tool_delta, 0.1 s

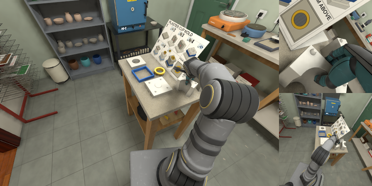R 308 510 530, 0 100 0, 71 0 71, 20, tips 13 23 104, 18 54 105, 4 55 105. Base. Head -5 49. Camera 581, 0 76 65, 100 0 0

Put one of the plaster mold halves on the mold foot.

R500500498500500500483t502519494i499486495m500493497 B500500500 E500500
